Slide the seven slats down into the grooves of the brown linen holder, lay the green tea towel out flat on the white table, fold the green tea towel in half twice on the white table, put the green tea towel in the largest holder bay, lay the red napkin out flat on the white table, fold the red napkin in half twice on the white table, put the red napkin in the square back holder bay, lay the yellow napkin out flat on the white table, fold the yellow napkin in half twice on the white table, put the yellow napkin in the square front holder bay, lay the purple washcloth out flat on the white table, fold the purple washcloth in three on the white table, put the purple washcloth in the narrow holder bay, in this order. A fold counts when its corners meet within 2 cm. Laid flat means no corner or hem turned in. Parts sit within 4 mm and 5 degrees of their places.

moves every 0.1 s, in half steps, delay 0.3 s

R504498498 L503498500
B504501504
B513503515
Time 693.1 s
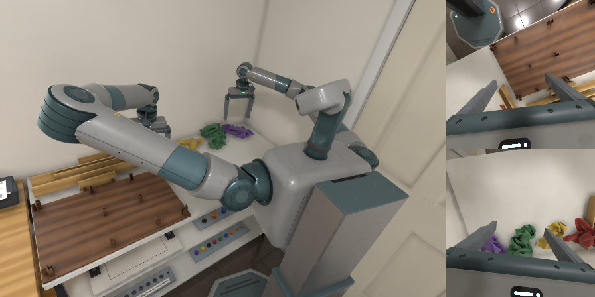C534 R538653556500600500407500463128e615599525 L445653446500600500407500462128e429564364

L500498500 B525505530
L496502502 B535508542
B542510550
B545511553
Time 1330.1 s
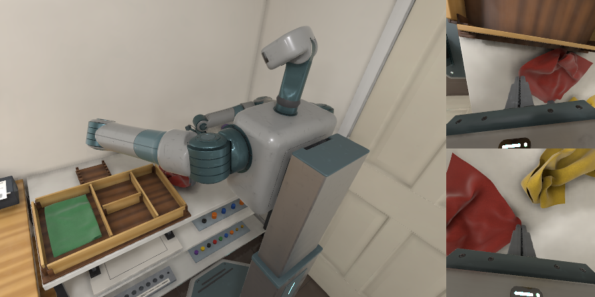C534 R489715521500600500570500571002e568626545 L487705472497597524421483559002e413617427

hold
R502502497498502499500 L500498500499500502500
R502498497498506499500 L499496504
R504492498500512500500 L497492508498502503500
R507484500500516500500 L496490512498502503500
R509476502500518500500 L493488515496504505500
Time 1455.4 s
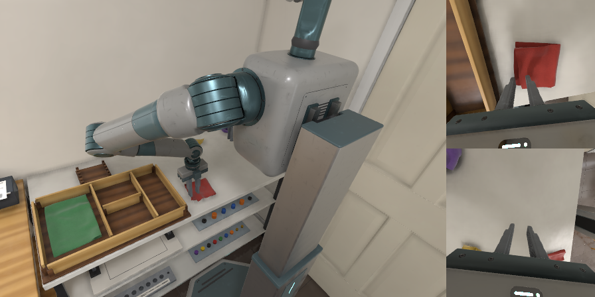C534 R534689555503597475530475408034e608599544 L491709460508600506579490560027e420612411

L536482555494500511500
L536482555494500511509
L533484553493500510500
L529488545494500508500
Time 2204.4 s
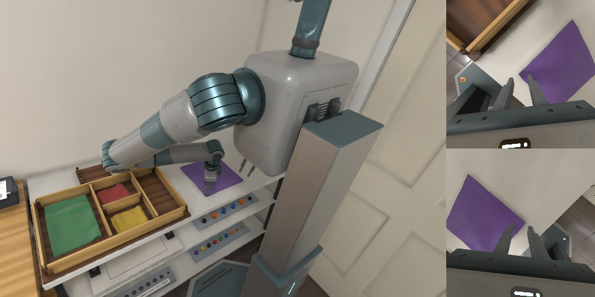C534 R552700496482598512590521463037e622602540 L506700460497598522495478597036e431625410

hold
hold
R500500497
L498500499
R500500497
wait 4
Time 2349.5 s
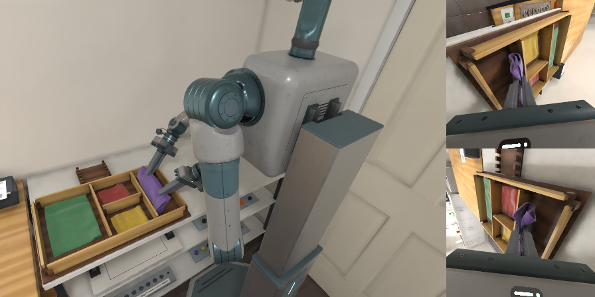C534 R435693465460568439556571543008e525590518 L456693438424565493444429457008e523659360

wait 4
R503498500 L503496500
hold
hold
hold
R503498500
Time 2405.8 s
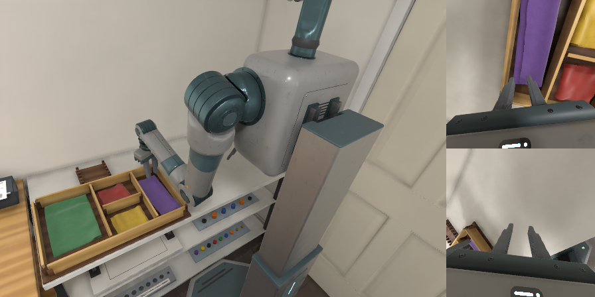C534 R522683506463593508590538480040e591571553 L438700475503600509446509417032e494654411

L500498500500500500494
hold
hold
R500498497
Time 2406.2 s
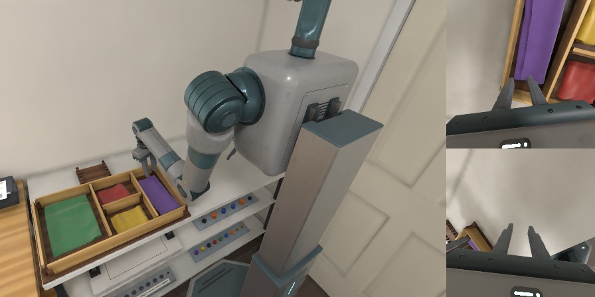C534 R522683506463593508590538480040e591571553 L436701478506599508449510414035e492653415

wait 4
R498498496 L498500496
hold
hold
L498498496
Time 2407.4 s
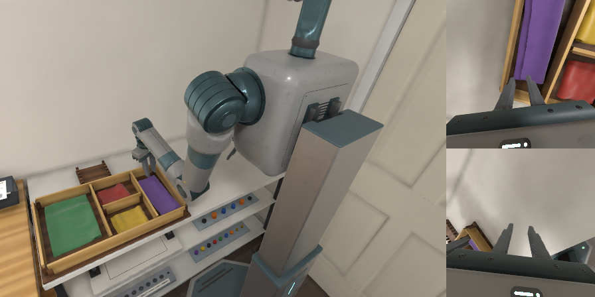C534 R522683506463593508590538480040e591571553 L436701478506599508449510414029e492653415

L500502497
L500506497503500500500
L500510497
L500512497504500498500
L500514497
L498516496504500498500
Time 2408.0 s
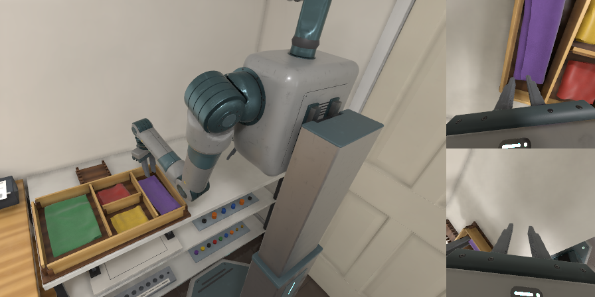C534 R522683506463593508590538480040e591571553 L436702478506599509449511414029e492653414

L497518498
L497518498504500498503
L497518498
L498516496503500500494
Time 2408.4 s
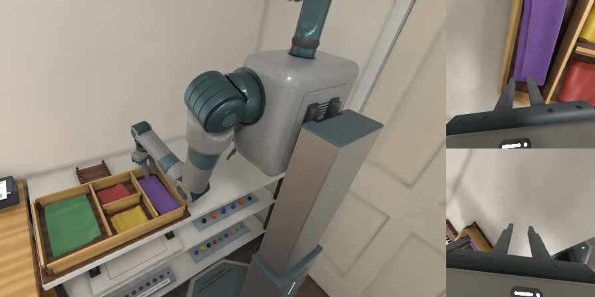C534 R522683506463593508590538480040e591571553 L435704478507599510450513415029e492653413

L498514496503500500500
L498512496503498500495
L498508496
L496506495501500498496
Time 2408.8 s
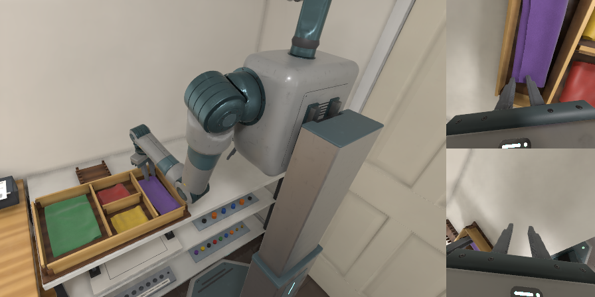C534 R522683506463593508590538480040e591571553 L435708478508599512450514415026e492653412

hold
L496502495500500500497
R500500497 L496500492
L496500492500500500497
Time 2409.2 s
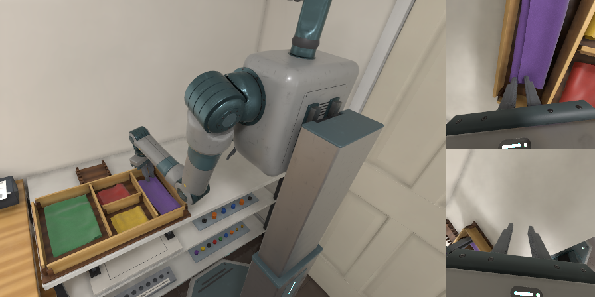C534 R522683505463593508590538480040e591571553 L435709478508599513450515415019e492654412

hold
L499502494
hold
L500500497502500501497
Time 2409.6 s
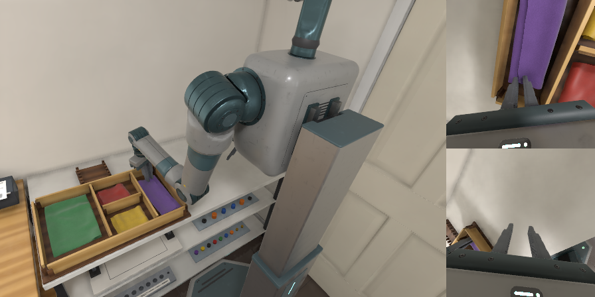C534 R522683505463593508590538480040e591571553 L434709477508599513450515415013e491654411

L498500496
hold
hold
hold
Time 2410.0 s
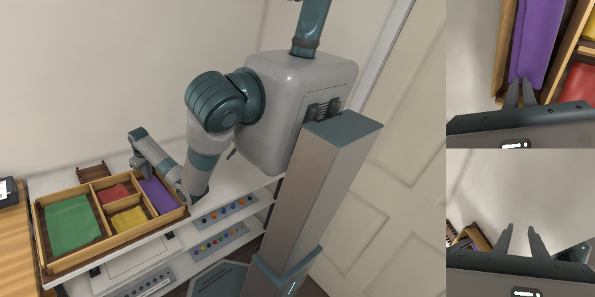C534 R522683505463593508590538480040e591572553 L434709477508599513450515415010e491654411

hold
L498500496500500500497
L499500494
L498500493
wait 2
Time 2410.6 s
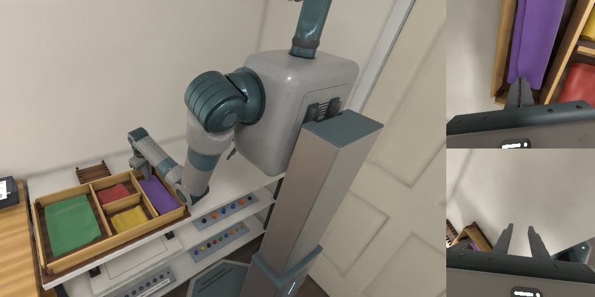C534 R522683505463593508590538480040e591572553 L434709476508599513450515415004e491654411

hold
L500500497498500499495
hold
hold
hold
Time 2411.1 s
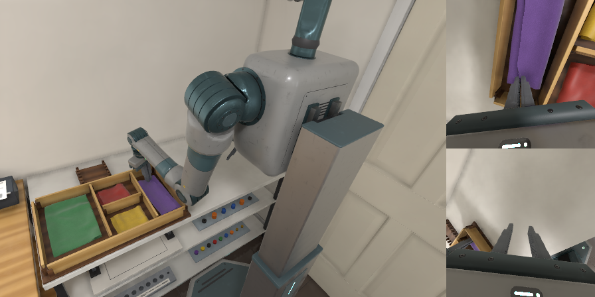C534 R522683505463593508590538480040e591572553 L433709476508599513450516415004e491654410

L500500497
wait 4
L500496497
L501494498
L500492500
L500490500
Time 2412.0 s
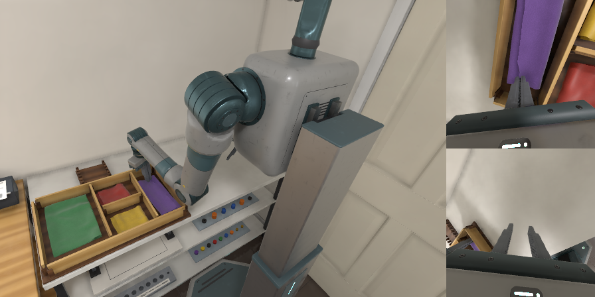C534 R522683505463593508590538480040e591572553 L433710476509599513450515415003e491654411

L500488500
L502488501
L502488501
L502488501
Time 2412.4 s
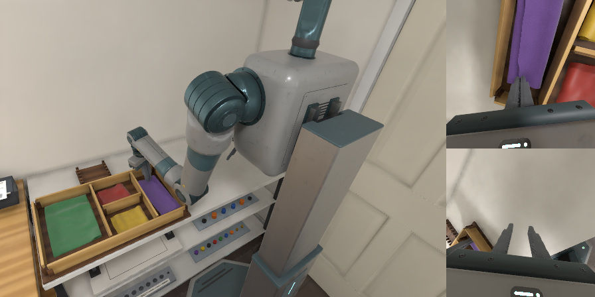C534 R522683505463593508590538480040e591572553 L433709476509599512450515415003e491654411

L501490498
hold
L501496498
hold
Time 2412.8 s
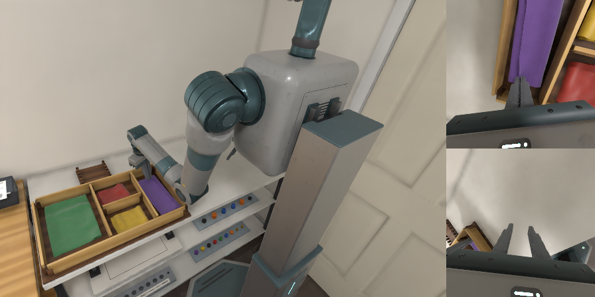C534 R522683505463593508590538480040e591572553 L434707476508599513450515415003e491654411

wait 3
L501498498
L503498500499502502500
L503500502
L505500504
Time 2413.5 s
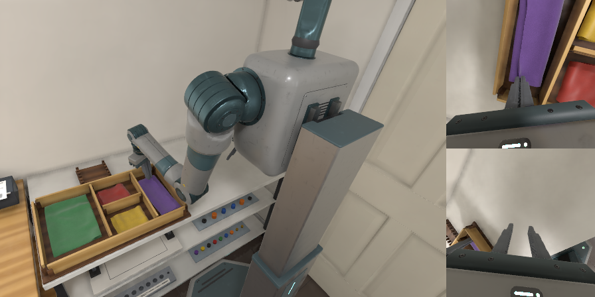C534 R522683505463593508590538480040e591572553 L434706476509599513450515415003e491654412

L505498504499502502500
L505498504
L505498504498502503500
L505498504
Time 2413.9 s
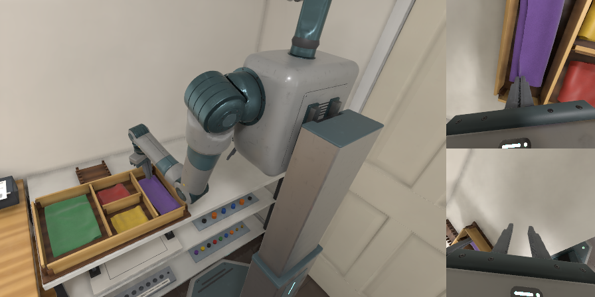C534 R522683505463593508590538480040e591572553 L434706477508599512449514415003e491654412

L506498502498502503500
L506498502
L506500502499502502500
L505500504499502502500
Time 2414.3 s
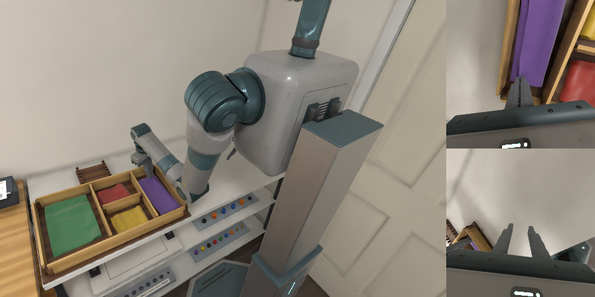C534 R522683505463593508590538480040e591572553 L435706478507599510448512416003e491653413

L505500504
L505498504499502502500
hold
L503498500499500502500
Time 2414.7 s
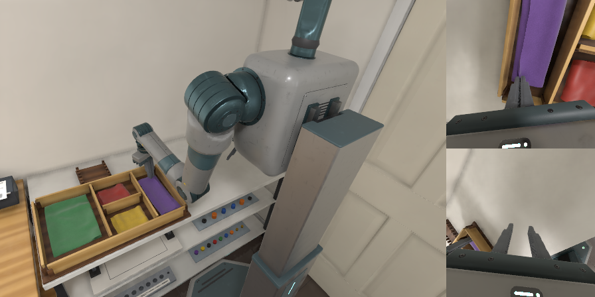C534 R522683505463593508590538480040e591572553 L436706479506599510447511416003e492653413

hold
hold
hold
hold
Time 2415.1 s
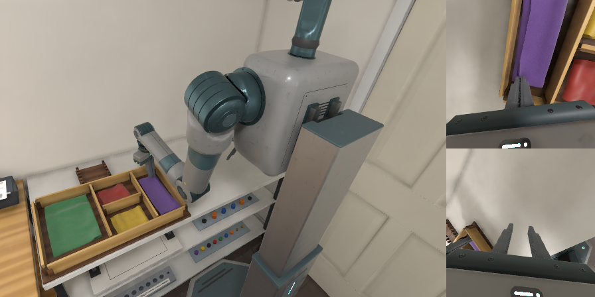C534 R522683505463593508590538480040e591572553 L436706480505599509446510416003e492653413

hold
L501498498500502500500
L502500501
L502500501498502499500
L503500502498502499500
L503498502501504498500
hold
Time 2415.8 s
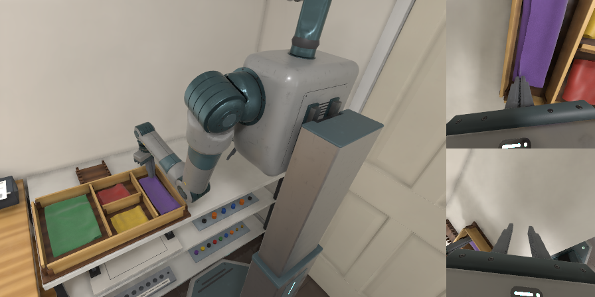C534 R522683505463593508590538480040e591572553 L437706480505600508446510416003e492653413

L502498501
L502500501500502500500
hold
hold
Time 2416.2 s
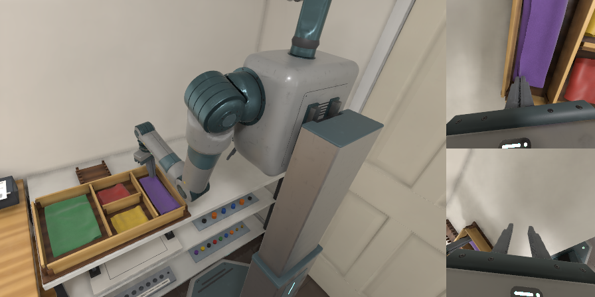C534 R522683506463593508590538480040e591572553 L437707480506599508445510417003e492653414

hold
L501498498500502500500
hold
L503498500500504500500
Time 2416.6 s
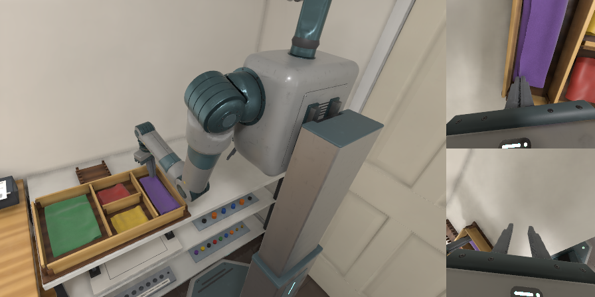C534 R522683505463593508590538480040e591572553 L437707481506599508444510418003e492653414

L503498500500504500500
L504498501499506502500
L504500501
L504500501499506502500
L504500501
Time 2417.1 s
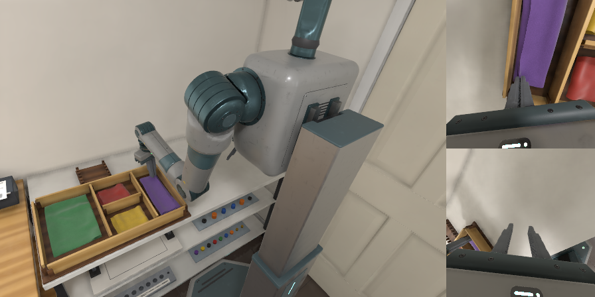C534 R522683505463593508590538480040e591572553 L438707481506599508443510419003e492653414

L503498502499506502500
L503498502
L503498500500504500500
L503498500500504500500
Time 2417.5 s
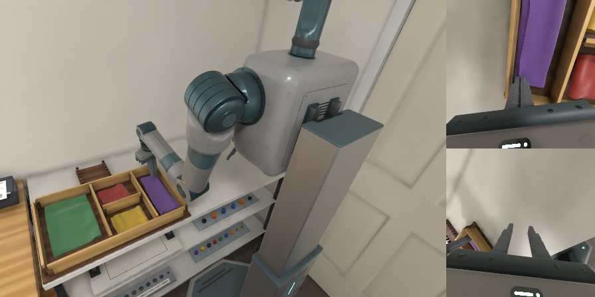C534 R522683505463593508590538480040e591572553 L438707482506600507440509421003e492653414

hold
hold
hold
hold
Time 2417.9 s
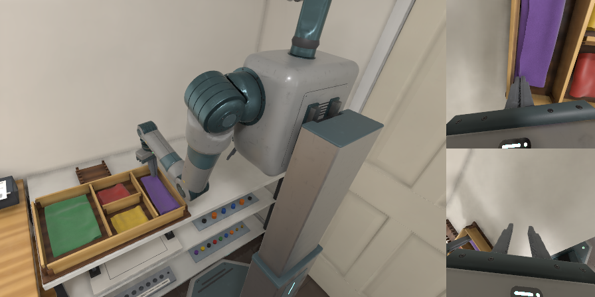C534 R522683505463593508590538480040e591572553 L439707482506600506438509422003e491653414

hold
L498500496500500500514
L496500495500500500505
hold
L498498493500500500497
L496498492500500500509
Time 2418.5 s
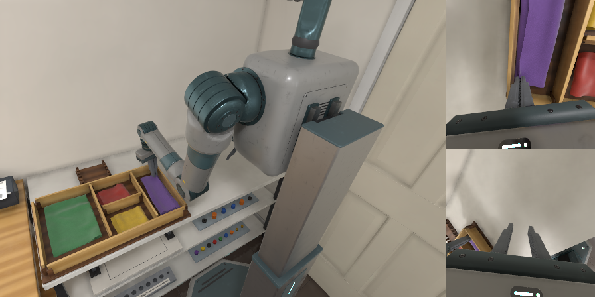C534 R522683505463593508590538480040e591572553 L439707482506600506438508422010e491653414

hold
L496498492500500500503
hold
L498498493
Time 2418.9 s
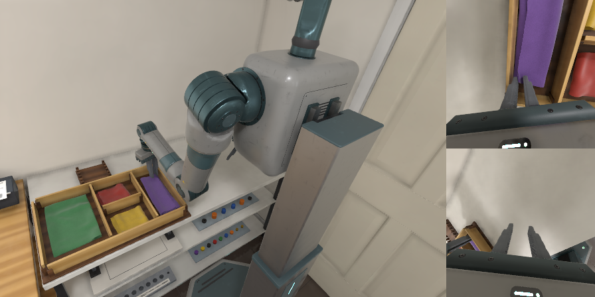C534 R522683505463593508590538480040e591572553 L438707482506600506438508422014e491653414

L496494495
L498490496
L498488496
L500486497502498501504
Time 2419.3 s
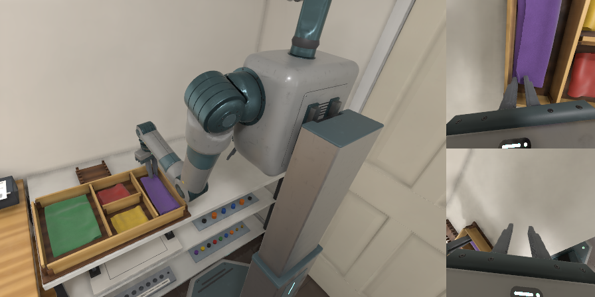C534 R522683505463593508590538480040e591572553 L438707481506600506438508422017e491653414

L500486497
L500486497500500500497
L500484497
L500482497
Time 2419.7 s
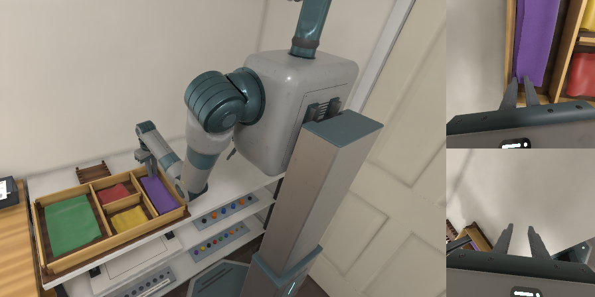C534 R522683505463593508590538480040e591572553 L438705481505600506438508422022e490653414

L498482496499502502500
L498482496499504502500
L499480494499506502500
L499480494499508502500
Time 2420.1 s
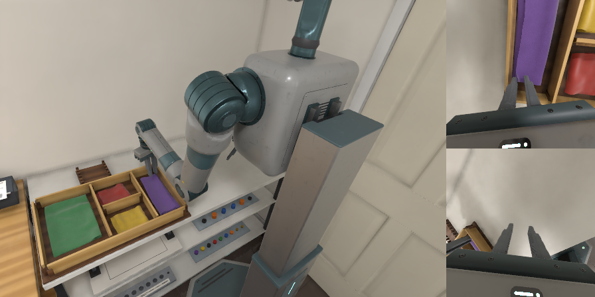C534 R522683505463593508590538480040e591572553 L438703480505600506438508422019e490653414

L499478494499510502500
L499478494499510502500
L499480494499508502500
L499482494499508502500
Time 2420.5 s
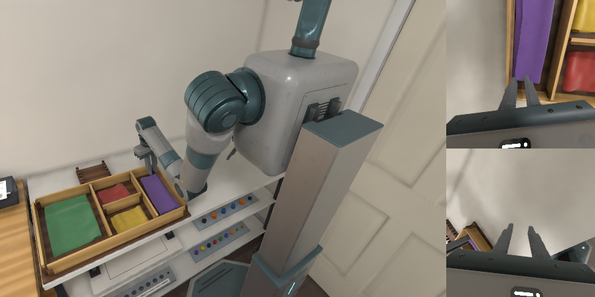C534 R522683505463593508590538480040e591572553 L437700480504600505435507424019e490653414

L499484494499506502500
L500488497499504502500
L500492497
hold
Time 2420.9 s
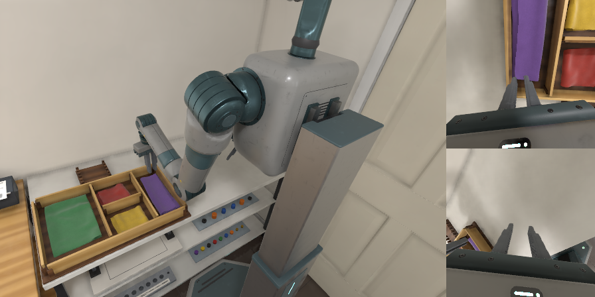C534 R522683505463593508590538480040e591572553 L437697479504600504432506427019e488652414

hold
hold
L500502497500502500503
L500504497500502500496
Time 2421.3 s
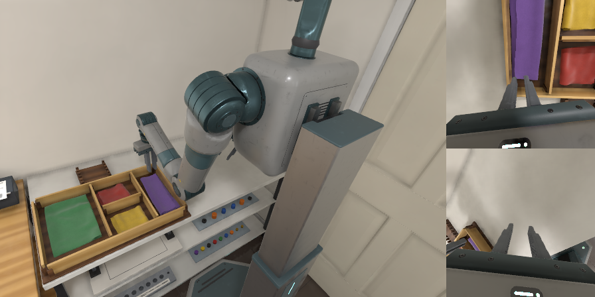C534 R522683505463593508590538480040e591572553 L437695479503600504430505429019e488652414

L498508499501504498500
L500512500501504498497
L497514500501506498500
L499516502501508498497
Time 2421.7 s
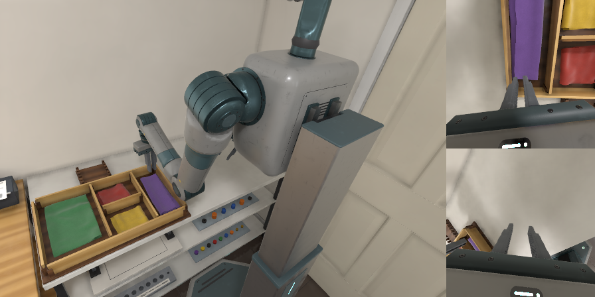C534 R522683505463593508590538480040e591572553 L437696479503600503430505429015e488652414

L498516499501508498500
L500518500502508497500
L500518500502506497500
L499518502502506497494
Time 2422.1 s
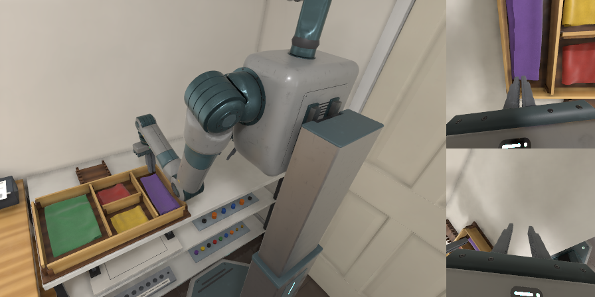C534 R522683505463593508590538480040e591572553 L437699480504600504427506432006e487652413

L499516502501506498500
L499516502501506498500
L502514501
L503514500
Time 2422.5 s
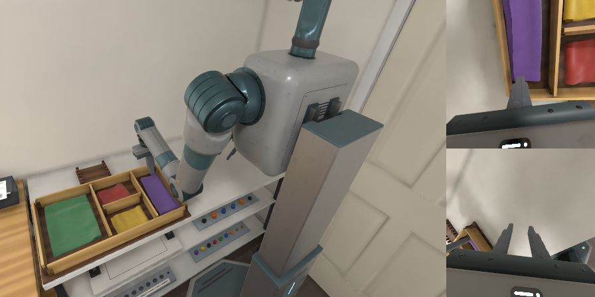C534 R522683505463593508590538480040e591572553 L437702480506600505425508435000e486653413

L503512500
L503512500
L504512501
L504510501
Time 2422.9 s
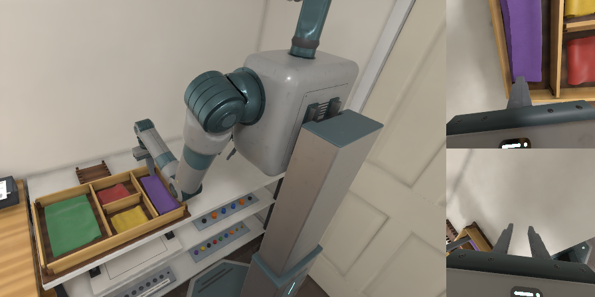C534 R522683505463593508590538480040e591572553 L437705481507600505423508436000e485653412

L506508502
L506504502
L506504502
L506502502
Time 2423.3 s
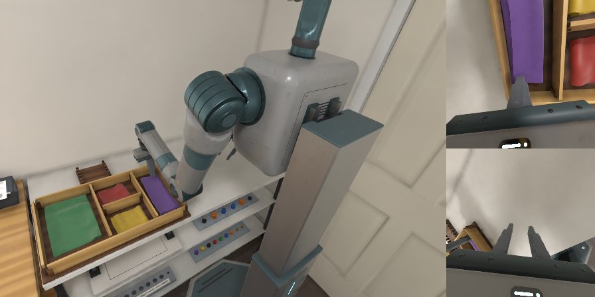C534 R522683505463593508590538480040e591572553 L437707481507600505423508437000e486653412

L506502502
L506502502
L506502502
L506504502
